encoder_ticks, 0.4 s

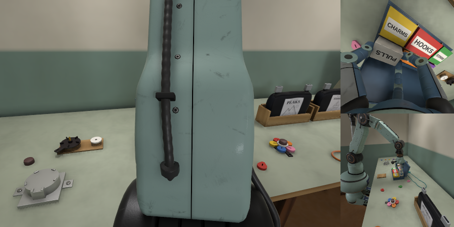R joints 26 15 106 11 50 -119, 404 -184 71, 2 6 -100, 6 100 6, 45, tips 0 -62 147, 11 10 149, -11 10 149. Torso joints 155. Base. Camera -131 60 386, 84 -31 -44, -32 -95 4
2345,2224,3252,2174,2614,689,45,0,-62,147,11,10,149,-11,10,149,155,0,0,2048

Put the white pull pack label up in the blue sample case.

2344,2227,3255,2174,2607,688,31,0,-49,147,9,4,147,-8,3,147,155,0,0,2048
